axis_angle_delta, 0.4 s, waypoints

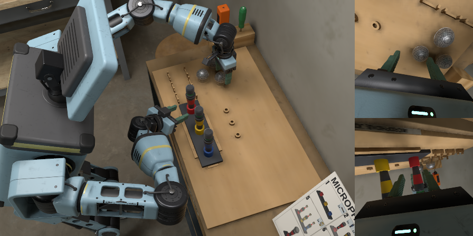R 455 100 87, 69 56 -46, -63 78 -1, 50. L 646 255 87, 0 0 -100, -29 96 0, 70. Base. Camera 430 -739 1291, 1 56 -83, 99 -11 -6

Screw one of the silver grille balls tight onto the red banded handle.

right position: 0.5 0.0 -0.3; rotation: -0.73 -0.44 -0.53 0.2
left position: 0.0 0.0 0.1; rotation: -0.37 -0.90 0.21 0.1
base: 0.0 0.0 0.0
